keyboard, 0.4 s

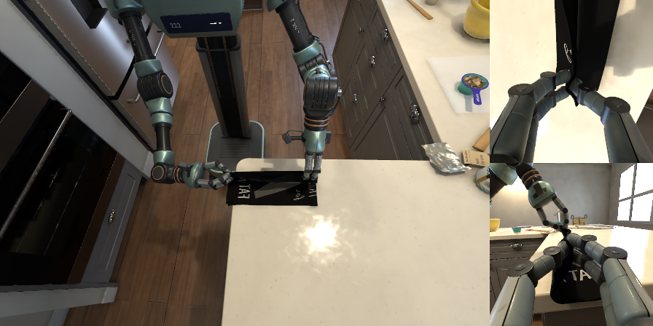R -109 605 283, 96 -22 -17, -18 -2 -98, 0, tips 0 -9 146, 12 3 147, -12 3 148. L 137 594 276, -3 88 -48, 6 48 87, 0, tips 0 6 147, 12 -8 147, -12 -9 148. Camera 1586, -8 88 47, 100 9 0

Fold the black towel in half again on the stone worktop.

R> a1 f3 s15 i10 e2 l1 L> f3 s16 i6
